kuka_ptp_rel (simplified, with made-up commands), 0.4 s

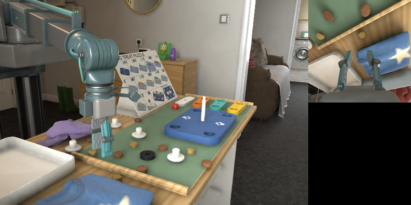R joints 27 82 161 161 0 -82 -90, 738 -354 101, -1 0 -100, 89 -45 0, 42. Torso joints 712. Camera 1121 -847 389, -42 87 -27, 90 44 1

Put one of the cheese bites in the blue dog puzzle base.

PTP_REL {A1 -1.76, A2 -2.50, A3 7.9, A4 8.0, A5 0.01, A6 2.48, A7 -10.29}
